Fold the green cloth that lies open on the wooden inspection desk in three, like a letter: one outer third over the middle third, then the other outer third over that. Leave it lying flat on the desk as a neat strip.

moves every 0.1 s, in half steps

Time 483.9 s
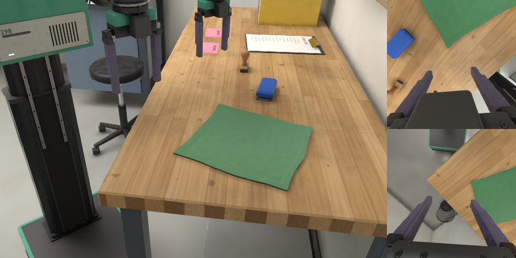C533 R473578406500600500579500561080e399530395 L513592487500600500420500439080e469519546

R496498500500500500460 L497498501
R488506501500506500500 L501506487
R476518500500514500500 L506516468
R463532499500522500500 L510528445
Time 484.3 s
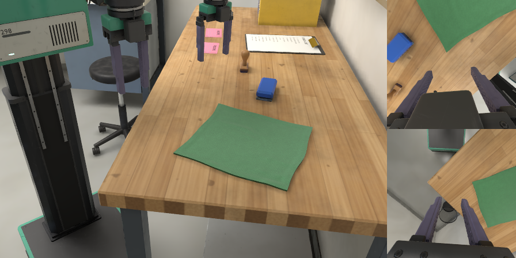C533 R469581406500600500584500555040e397530393 L514595482500600500420500439080e473520544

R452540500500530500500 L516536426
R447542500500534500500 L517538418499502497500
R445540499500532500500 L517536418
R448538503502530501500 L515534428
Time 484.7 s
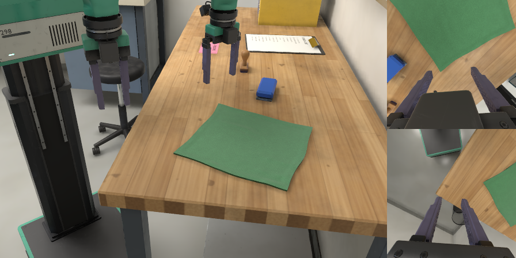C533 R458591406501600499594500533040e387533386 L518603465500600501420500440080e489537535

R459532503502526501500 L515530443e539664443
R464528501500522500500 L512526449e521626439
R462530501500522500500 L512530444
R456540500502528501500 L513538433
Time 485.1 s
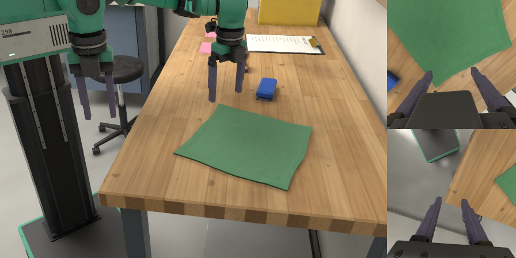C533 R451598407501600499599499514040e380535382 L522611453499600500420500440080e495565522

R454548499502532501500e468510488 L514544425501502498500e510546421
R456550500500532500500 L516548426e507528426
R462544501500528500500 L515544439
R472534503500520500500 L509534456
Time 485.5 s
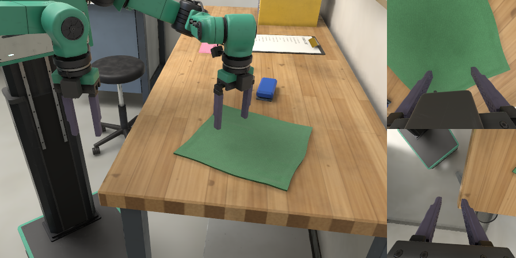C533 R442609406500600500600500492040e373538379 L525621438499600501420500440080e496573506

R483520503500512500500 L505520474
R489508504500506500500 L503508488
hold
L497498501
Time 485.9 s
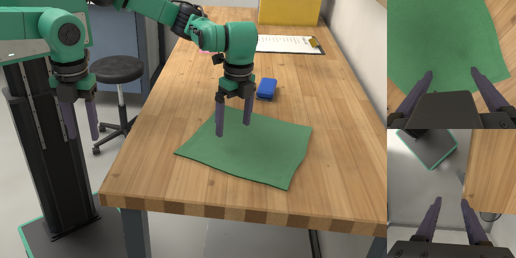C533 R441611407501600500599499488040e372539379 L526623435500600500420500440080e496575502

hold
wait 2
R498498499 L497496503
L495496502
hold
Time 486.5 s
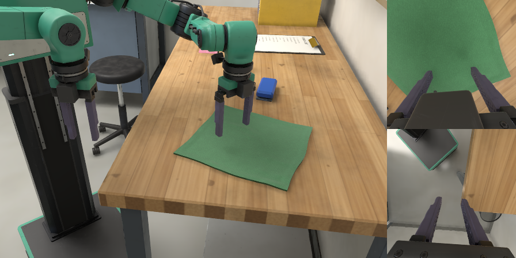C533 R441611407500600500599500488040e372539379 L525623435500600500420500441080e496575503

hold
L499508502
L500520500498502499500
L498526499
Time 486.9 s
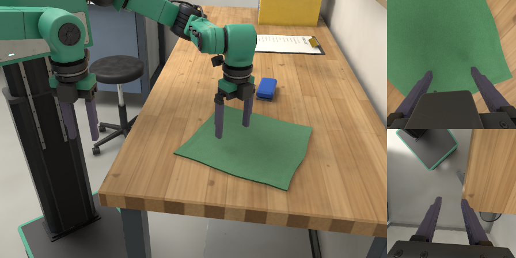C533 R441611407500600500599500488040e372539379 L525625435500600500419500441080e495575503

L497526501
L499524502
L497518501
L497512501
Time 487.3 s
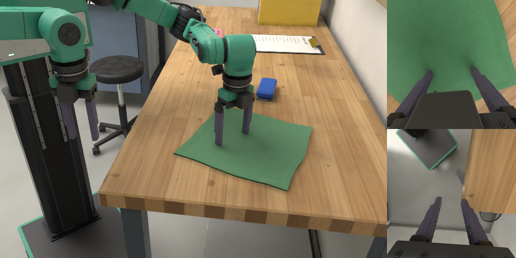C533 R441611407500600500599500488040e372539379 L525631435500600500419500441080e495577503

L498508499
hold
hold
hold
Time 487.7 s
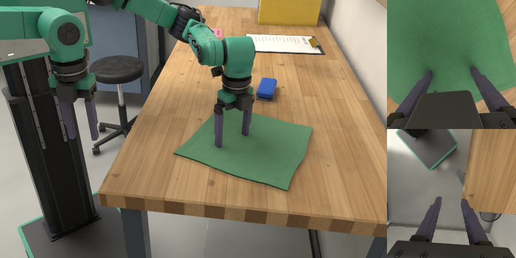C533 R441610407501600500599499488040e372539379 L526632435500600500419500441080e494577503

L479502497501494503500
L459502493501488503500
L438502487500482500500
L421502486500476500500
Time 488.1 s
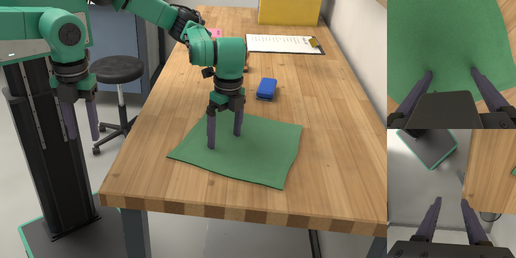C533 R441611407500600500599500488040e372539379 L518632434500600500424500435080e494579504

R496498500 L414502485501474503500
L417502484501476503500
L419502485501476503500
L422502484499476502500
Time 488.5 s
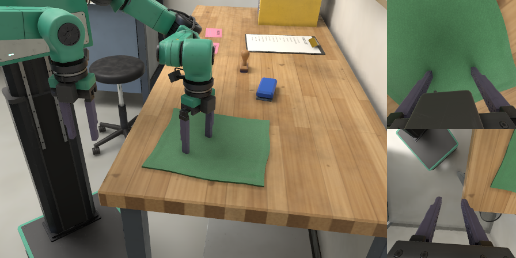C533 R440611407500600500599500488040e372539379 L501631430500600500438500421080e491583503

L437502489500480500500
L455498493501486503500
L475484497501494503500e508490493
L492470499500500500490e519474497
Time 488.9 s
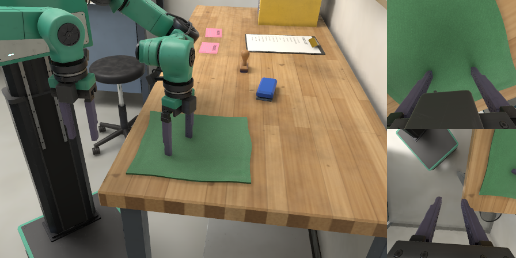C533 R440611407500600500599500488040e372539379 L491631429499600500447500415080e490584502

L511470490496510498460e515478496
L522478479492522499500
L532482473489528495500
L536484470487530494500
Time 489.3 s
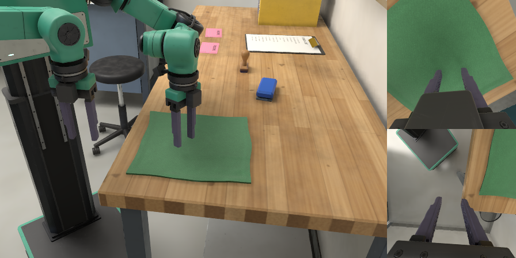C533 R441611407500600500599500488040e372539379 L495626425501600496438497422040e493581500

L536484468487532494500
L538486469487532494500
L537488466486530492500
L537488466486530492500
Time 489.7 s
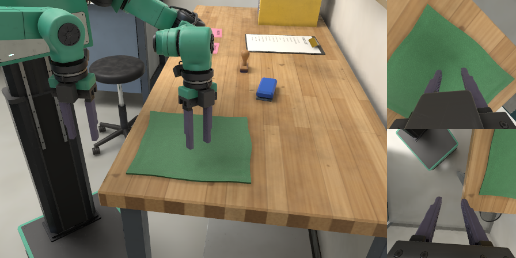C533 R441611407500600500599500488040e372539379 L504623418503599486421494440040e494579498

L536490468485532493500
L536492468487532494500
L537492466488530492500
R502500501 L536494468486530492500
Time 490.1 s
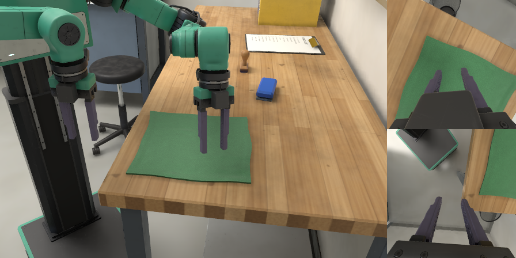C533 R441611407500600500599500488040e372539379 L513621409502597475407493464040e494577495

R516506498 L536496468485532493500
R535514496 L536496468487532494500
R552522491 L537498466488530492500
R565528488500500500500 L535500467486530492500
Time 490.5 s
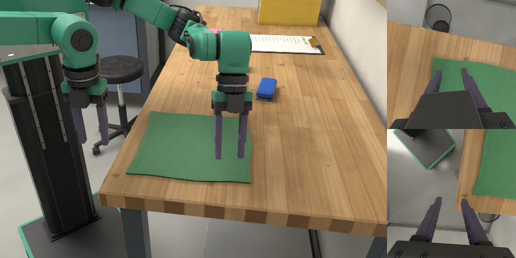C533 R448614405500600500599500488040e379541380 L522621402499594465401495488040e495576491

R567530488 L534500469485530493500
R560530490500500500500 L530500472487528494500
R545524494 L521500477492522494500
R528518495 L513498486495514496500
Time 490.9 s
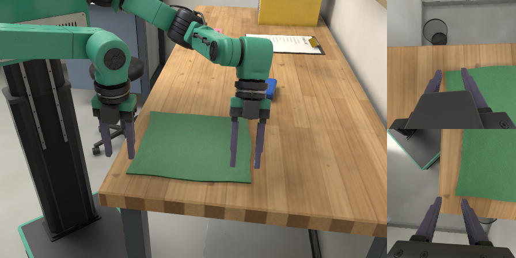C533 R461620403498600500599502488040e390546385 L529621395494591458400498509040e494574485

R512508497 L505496494497506497500
hold
L496498500498500499500
hold
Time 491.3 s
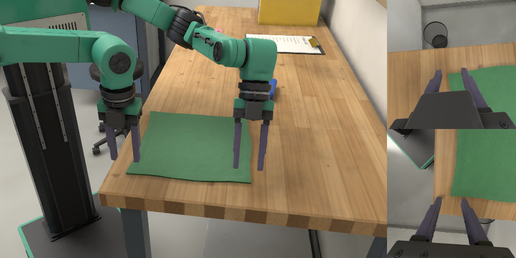C533 R463622402499600500599501488040e392547386 L530621394494590457401500512040e494574484

R500502500 L495500502
R509512500 L488510503500496500500
R521522498501498498500 L480520504500494500500
R523528497499496497500 L478526505500494500500
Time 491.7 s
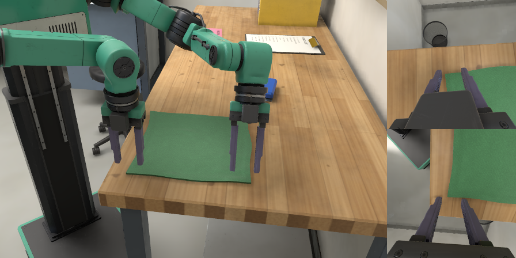C533 R466624402499600500599501488040e394549387 L528624394495590456401500510040e494575486

R521532498499496497500 L480530506500494500500
R513528499e520514514 L485526504
R505522498e511508509 L492520503500498500500e497504501
R501514498 L495514502
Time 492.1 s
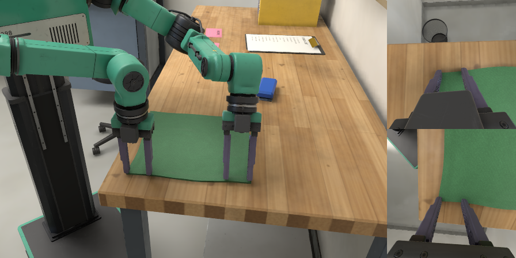C533 R470631402500600500599500490040e398552390 L525630395496590456400499507040e493578488

R498510499 L496508500
hold
L497504501
hold
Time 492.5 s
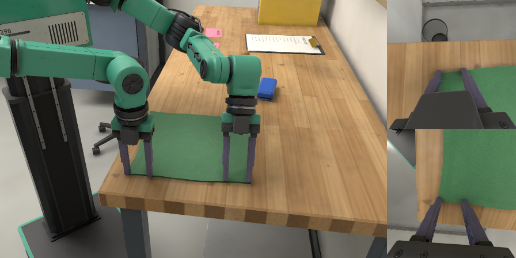C533 R470631401501600500599499490040e398552390 L525631395497590456400500507040e493578488

hold
R497506501500500500490 L496504500500500500490
R500504500500500500490 L494504499500500500490
R502504501500500500490 L491504500502500501490
R504504500501500503493 L491504500502500501490
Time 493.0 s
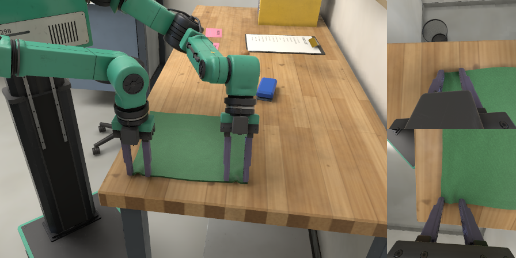C533 R470631401501600500599499490030e398552390 L524631395497590456400500507030e493578488

R504504500501500503490 L491504500500500500490
R504504500500500500491 L493504501500500500490
R504504500500500500490 L493506501502500501490
R503506499500500500494 L490506502
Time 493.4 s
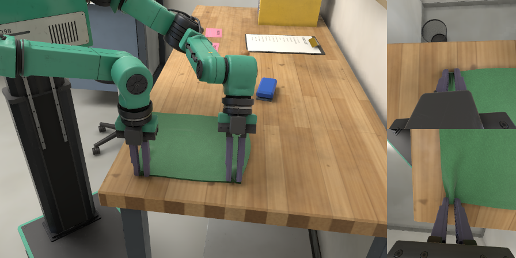C533 R472631401501600500599499490011e400553391 L523631395497590456400500507011e493579489

R502506501500500500495 L490504502502500501494
R504504500500500500495 L491504500502500501495
L494506499
R502506501 L496506500500500500500
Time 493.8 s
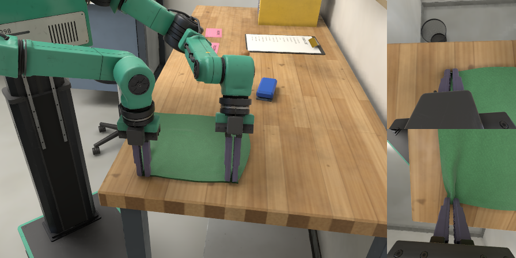C533 R473631401501600500600499490006e400553392 L522631395497590456400500507004e492579489

hold
hold
L497506501502500501500
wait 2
R498492504 L496490505495500502500
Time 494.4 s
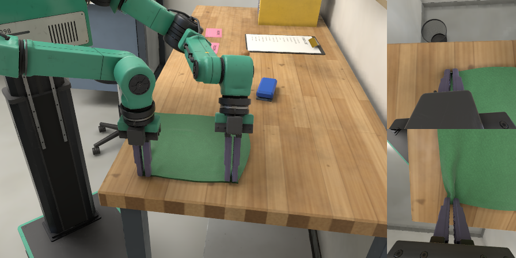C533 R473631401501600500600499490006e401553392 L521631395497590456400500506004e492579490

R499476508 L496476509486500502500
R499464517 L501464518482500501500
R498458528 L501458527482500501500
R496462538 L501462538482500501500
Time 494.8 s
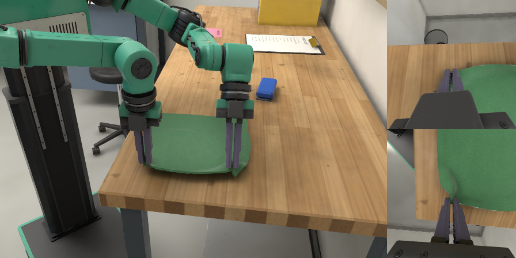C533 R474624406501600500599499490005e400550392 L522623400497583444400500506004e494579500

R496470547500500500490 L503468547483500503500
R497480556 L506480555483500503500
R499490561 L509490559484502502500
R498500563 L508500561482502501500
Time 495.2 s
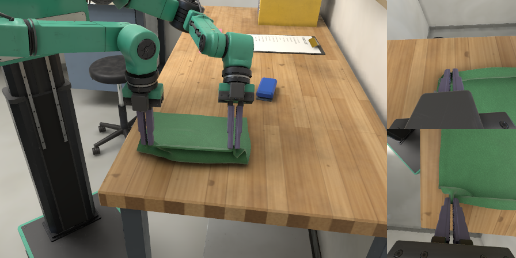C533 R474621418501600500599499490005e403548394 L524620412495575434400500507004e494574517

R498508558e520500520 L506508560481500503500
R497514551e519502517 L504514550483500503500
R494516541e513506515 L504516539484500502500
R496512523 L503510523
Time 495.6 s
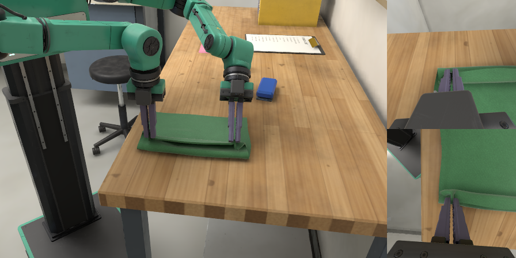C533 R474624429501600500599499490005e406549398 L525623422494566425400498506004e492565529

R497504507
hold
hold
R496498500500500500536 L499496502498500499536
